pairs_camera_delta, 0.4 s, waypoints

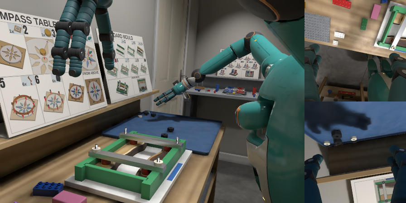R 54 -2 1333, -77 55 33, -37 4 -93, 125, tips 0 -72 146, 12 71 147, -12 70 147. L -94 -60 389, -5 98 19, 20 -18 96, 126, tips 0 75 145, 12 -74 147, -12 -74 147. Base. Camera 1218, 5 -98 -19

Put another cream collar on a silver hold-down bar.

R: position x=-5 y=+0 z=+26 rotation rx=+1.4 ry=-0.5 rz=+2.7 grip=+1 thumb thumb_x=+0 thumb_y=-3 thumb_z=+0 index index_x=+0 index_y=+3 index_z=+0 middle middle_x=+0 middle_y=+3 middle_z=+0 | L: position x=+0 y=+0 z=+0 | base forward=+0 left=+0 turn_left=+0.0
